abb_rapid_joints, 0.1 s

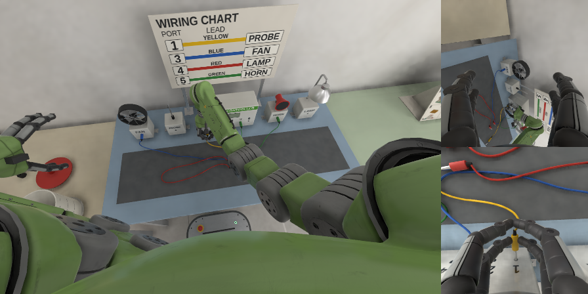R joints -21 28 10 64 129 140 59, 531 -9 54, -14 0 -99, 2 100 0, 0, tips 19 -7 144, 18 5 143, -18 12 146, -18 -11 146. L joints 63 -20 72 93 160 157 -109, 397 440 348, 70 -11 -71, 69 -15 71, 126, tips 18 74 147, 18 -74 147, -18 -74 147, -18 74 147. Torso joints 751. Base. Head -9 63. Camera 96 -7 775, 45 -7 -89, -15 -99 0
T_ROB_R: MoveAbsJ [-21.1,28.2,10.1,63.6,129.0,140.1,59.0], vmax, fine, tool0;
T_ROB_R: g_MoveTo 0.0;
T_ROB_R: Set_thumb [18.6,-7.2,144.1];
T_ROB_R: Set_index [18.4,5.0,143.3];
T_ROB_R: Set_middle [-18.4,12.3,146.5];
T_ROB_R: Set_ring [-18.4,-11.2,146.0];
T_ROB_L: MoveAbsJ [62.8,-20.5,71.8,93.0,160.4,157.5,-108.5], vmax, fine, tool0;
T_ROB_L: g_MoveTo 126.1;
T_ROB_L: Set_thumb [18.4,74.0,146.6];
T_ROB_L: Set_index [18.4,-74.1,146.5];
T_ROB_L: Set_middle [-18.4,-74.1,146.5];
T_ROB_L: Set_ring [-18.4,74.1,146.5];
Set_torso [750.5];
Set_base [0.0,0.0,0.0];
Set_head [-8.5,62.9];

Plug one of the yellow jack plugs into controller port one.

T_ROB_R: MoveAbsJ [-21.1,27.6,9.9,64.9,129.9,138.4,60.1], vmax, fine, tool0;
T_ROB_R: Set_thumb [18.6,-3.3,142.1];
T_ROB_R: Set_index [18.4,-0.2,141.0];
T_ROB_R: Set_middle [-18.4,-1.7,140.4];
T_ROB_R: Set_ring [-18.4,1.8,140.1];
T_ROB_L: MoveAbsJ [62.8,-20.5,71.8,93.1,160.4,157.5,-108.6], vmax, fine, tool0;
Set_base [0.1,0.1,0.0];
